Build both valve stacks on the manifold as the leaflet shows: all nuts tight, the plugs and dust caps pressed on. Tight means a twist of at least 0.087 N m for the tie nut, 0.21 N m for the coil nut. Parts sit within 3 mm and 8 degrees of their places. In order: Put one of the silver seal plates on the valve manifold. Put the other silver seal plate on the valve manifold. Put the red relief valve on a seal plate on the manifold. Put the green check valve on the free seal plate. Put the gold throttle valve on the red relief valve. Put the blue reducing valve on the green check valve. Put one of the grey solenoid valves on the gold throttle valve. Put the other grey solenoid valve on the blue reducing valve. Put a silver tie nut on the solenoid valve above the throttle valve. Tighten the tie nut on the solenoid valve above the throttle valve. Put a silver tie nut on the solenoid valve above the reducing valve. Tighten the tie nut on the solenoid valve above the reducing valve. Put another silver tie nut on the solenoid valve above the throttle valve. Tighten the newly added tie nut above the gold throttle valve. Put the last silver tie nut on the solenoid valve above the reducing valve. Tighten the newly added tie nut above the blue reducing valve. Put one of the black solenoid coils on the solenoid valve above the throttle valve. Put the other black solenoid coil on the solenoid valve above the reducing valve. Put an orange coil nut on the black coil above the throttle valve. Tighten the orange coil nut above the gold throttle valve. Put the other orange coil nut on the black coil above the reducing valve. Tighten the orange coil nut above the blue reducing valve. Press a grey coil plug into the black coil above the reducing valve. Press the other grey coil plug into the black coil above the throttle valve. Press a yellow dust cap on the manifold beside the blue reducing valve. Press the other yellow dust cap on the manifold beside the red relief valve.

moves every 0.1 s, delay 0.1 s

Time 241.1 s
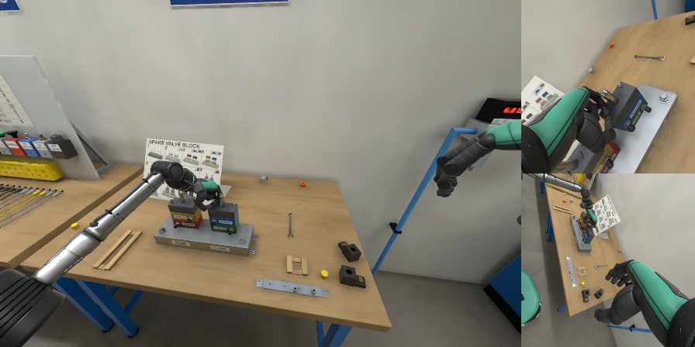C532 R575538296500600500441500580062t515508624i521585625m504585625r487585622l472588609e627536217 L457611371500600500454499411001t518465606i519442608m507456564r491459556l478459551e413577274

L499500499500442501500t500505501i501495500m500500501r500500501l500500501
L500499499500442501500t500506502i499493500m500501505r500502502l501501503
L501499499500442501500t500501500i498501500m499500510r499500510l501502508
L501499500500442501500t500495500i498505500r499500509
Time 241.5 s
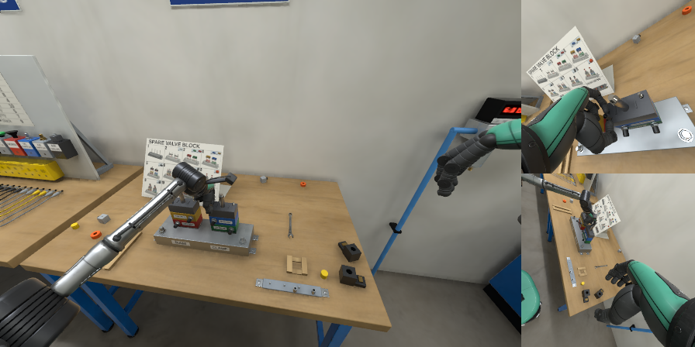C532 R575538296500600500441500581062t515508624i521585625m504585625r487585622l472588609e627536217 L456611370501600499533499406009t518470607i519435608m507457567r491461558l478460553e422579277

L501499500500442501500i499505500
L501499499500444502500i501505500m500500502
L502499499499448502500t500502499i500501499e551468521
L501499499499468502500t501496497i501506497m500500499r500500498l500499499
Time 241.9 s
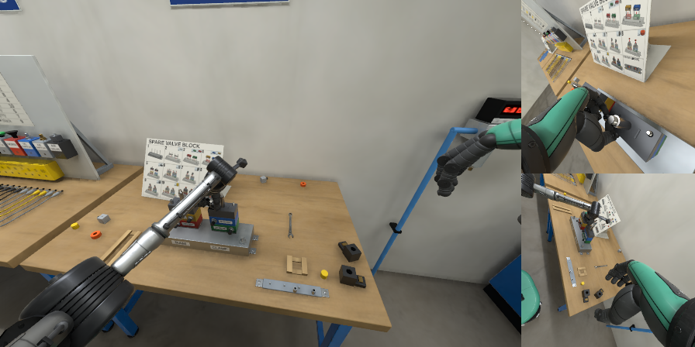C532 R575538296500600500441500581062t515508624i521585625m504585625r487585622l472588609e627536217 L457611370501600500591499458002t517466607i518441608m506457574r490460566l479461559e443572285

L500498499500492501500t502488493i502512493m500500497r500500497l501500497e505489505
L499499499500517500500t503482489i504517488r500500497l501500497
L498499500500535500500t502484490i504516489m500500497r500500497l501500497
L498499500500544500500t502482490i504518489m500500497r500500497l501500497
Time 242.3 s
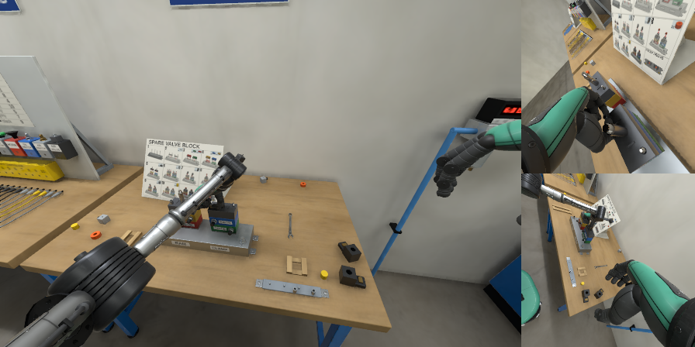C532 R575539296500600500441500580062t515508624i521585625m504585625r487585622l472588609e627536217 L457611370500600500592500460000t518464605i519443607m506457571r490460563l479461557e438574284

L499499500500546500500t502483490i504517489m500500497r500500497
L499500501500546500500t502484490i504517489m500500497r500500497l500500498
L499500501500547499500t502486491i503515490m500500497r500499497l500500498
L499500501500547499500t502487492i503514491m500500497l500499498
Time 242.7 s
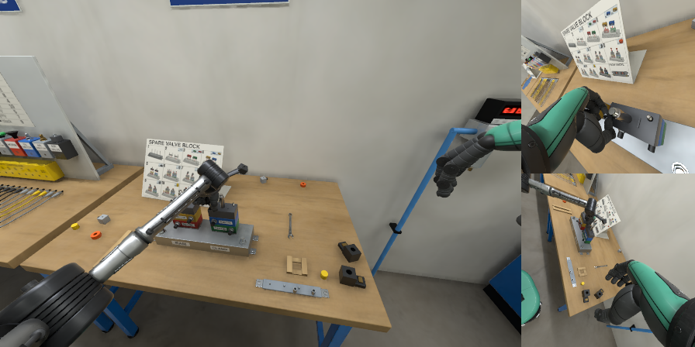C532 R575538296500600500441500580062t515508624i521585625m504585625r487585622l472588609e627536217 L456611370499600499549500413000t518464606i518443608m506456567r490460560l479461554e422578277

L500500501501547499500t502488493i503513492m500500497r500499498
L501500500501547499500t501489494i502512493l500499499
L501500500500547499500m500499498r500499498l500499499
L501500500500546499500t501490494i502511493
